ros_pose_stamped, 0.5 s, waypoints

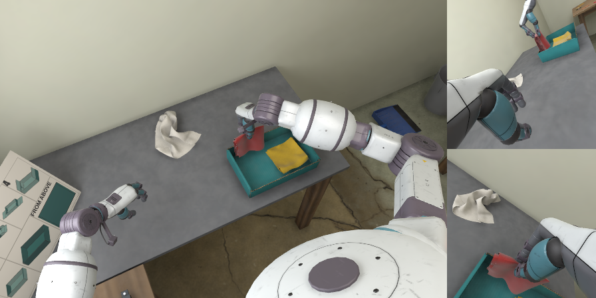R 731 -282 889, -10 1 -100, 99 -9 -10, 0, tips 21 44 155, 29 64 155, 6 65 155. L 709 190 834, 12 -21 -97, -48 85 -24, 37, tips 22 -29 153, 30 -87 155, 6 -87 154. Base. Camera 112 144 2007, 46 -24 -85, -51 -86 -4
right_pose: {position: {x: 0.7308, y: -0.2817, z: 0.8893}, orientation: {x: -0.737, y: -0.674, z: 0.034, w: 0.035}}
right_gripper: {position: 0.0000}
right_thumb: {thumb_x: 0.0208, thumb_y: 0.0444, thumb_z: 0.1549}
right_index: {index_x: 0.0293, index_y: 0.0636, index_z: 0.1552}
right_middle: {middle_x: 0.0056, middle_y: 0.0653, middle_z: 0.1553}
left_pose: {position: {x: 0.7091, y: 0.1897, z: 0.8344}, orientation: {x: -0.252, y: 0.960, z: -0.118, w: 0.030}}
left_gripper: {position: 0.0372}
left_thumb: {thumb_x: 0.0216, thumb_y: -0.0292, thumb_z: 0.1534}
left_index: {index_x: 0.0301, index_y: -0.0870, index_z: 0.1547}
left_middle: {middle_x: 0.0058, middle_y: -0.0865, middle_z: 0.1541}
base: {forward: 0.0000, left: 0.0000, turn_left: 0.000}

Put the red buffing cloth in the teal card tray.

right_pose: {position: {x: 0.7265, y: -0.2814, z: 0.8573}, orientation: {x: -0.738, y: -0.675, z: 0.000, w: -0.001}}
right_thumb: {thumb_x: 0.0224, thumb_y: 0.0602, thumb_z: 0.1501}
right_index: {index_x: 0.0289, index_y: 0.0536, index_z: 0.1518}
right_middle: {middle_x: 0.0060, middle_y: 0.0608, middle_z: 0.1533}
left_pose: {position: {x: 0.7087, y: 0.1894, z: 0.8339}, orientation: {x: -0.246, y: 0.962, z: -0.118, w: 0.030}}
left_gripper: {position: 0.0373}
left_thumb: {thumb_x: 0.0217, thumb_y: -0.0293, thumb_z: 0.1534}
left_index: {index_x: 0.0301, index_y: -0.0873, index_z: 0.1553}
left_middle: {middle_x: 0.0058, middle_y: -0.0857, middle_z: 0.1541}
base: {forward: 0.0000, left: 0.0003, turn_left: 0.000}
